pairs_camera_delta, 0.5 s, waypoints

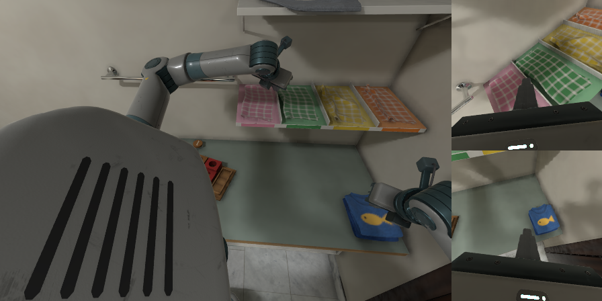R 421 147 583, 25 21 95, 87 39 -31, 0. L 195 -242 796, 36 2 93, 80 50 -32, 0. Base. Camera 834, -3 -71 -71

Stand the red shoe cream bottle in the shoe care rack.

R: position x=-37 y=+210 z=+2 rotation rx=-12.6 ry=-3.9 rz=-1.3 | L: position x=-63 y=+37 z=-37 rotation rx=-1.0 ry=+2.3 rz=-0.7 | base forward=+0 left=+0 turn_left=+0.0
